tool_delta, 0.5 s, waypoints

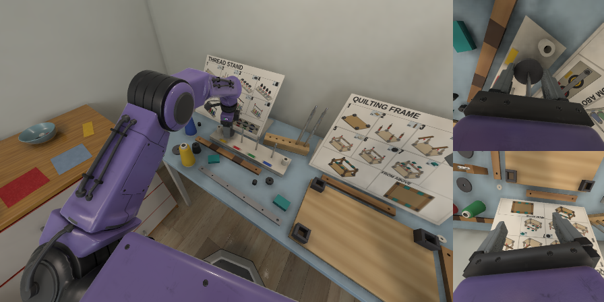R 578 280 193, 0 100 0, -95 0 32, 94. L 9 487 534, 0 100 0, 23 0 97, 56. Base. Camera 1341, 0 76 64, 100 0 0

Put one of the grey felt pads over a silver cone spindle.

R500500500 L500500519500500500513 B500500500
